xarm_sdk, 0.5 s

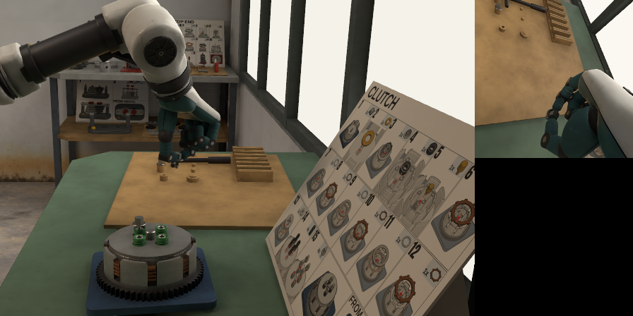R 557 -457 920, -7 1 -100, 84 54 -5, 5, tips 18 33 106, 18 60 108, 6 44 67, -10 41 60, -21 41 54. Base. Camera 248 -1247 1175, 44 85 -28, 89 -45 4
arm.set_servo_cartesian([556.7, -457.2, 920.0, -176.9, -2.6, 122.8])
arm.set_gripper_position(40)
arm.move_thumb(18.2, 32.7, 106.0)
arm.move_index(18.4, 60.2, 107.6)
arm.move_middle(6.4, 44.2, 67.0)
arm.move_ring(-9.6, 40.8, 60.4)
arm.move_little(-21.4, 40.5, 54.5)
base.move(0.0, 0.0, 0.0)

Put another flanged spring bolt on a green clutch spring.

arm.set_servo_cartesian([494.5, -591.3, 919.0, -178.7, -0.6, 119.6])
arm.set_gripper_position(7)
arm.move_thumb(17.9, 33.6, 104.7)
arm.move_index(19.1, 56.3, 105.9)
arm.move_middle(6.4, 44.2, 67.4)
arm.move_ring(-9.6, 40.9, 60.3)
arm.move_little(-21.0, 40.3, 54.6)
